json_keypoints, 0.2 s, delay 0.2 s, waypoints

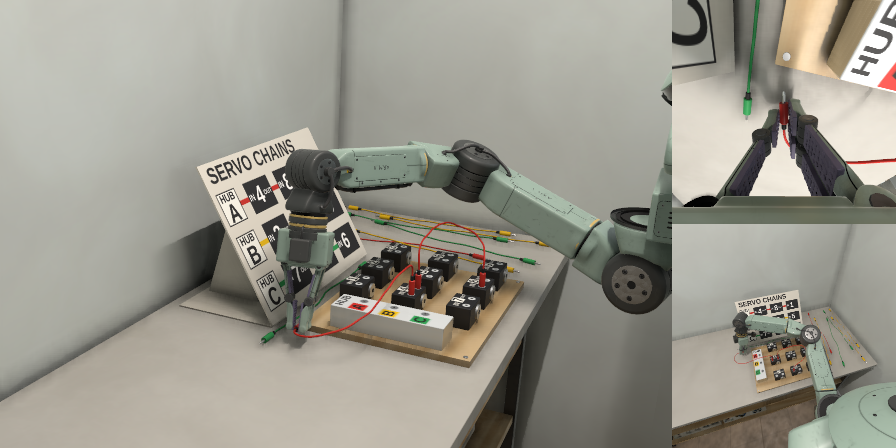R 725 334 42, -4 25 -97, -98 -22 -1, 10. Base. Camera 175 1448 604, 38 -87 -30, -91 -41 3
{"arm": {"points": [730.1, 304.4, 158.7, 739.8, 337.4, 42.7, 710.5, 330.9, 42.3]}, "base": [0.0, 0.0, 0.000]}

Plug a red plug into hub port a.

{"arm": {"points": [730.5, 301.0, 158.1, 740.5, 334.3, 42.3, 712.6, 329.1, 41.9]}, "base": [-0.4, -0.4, 0.000]}
